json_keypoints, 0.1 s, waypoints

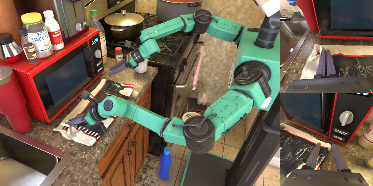R 668 108 77, 77 36 -53, 42 -91 0, 40. L 678 426 19, 82 15 -55, 18 -98 0, 2. Camera 202 842 622, 31 -72 -62, -92 -39 0
{"right": {"points": [575.4, 65.5, 141.2, 655.0, 135.5, 77.5, 680.2, 81.1, 77.3]}, "left": {"points": [579.2, 408.7, 84.6, 679.8, 415.4, 18.5, 675.9, 437.3, 18.5]}}

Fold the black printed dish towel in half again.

{"right": {"points": [575.7, 64.2, 140.3, 655.1, 134.4, 76.5, 680.3, 79.9, 76.2]}, "left": {"points": [580.9, 408.8, 84.4, 680.5, 415.6, 16.9, 676.8, 436.4, 16.8]}}
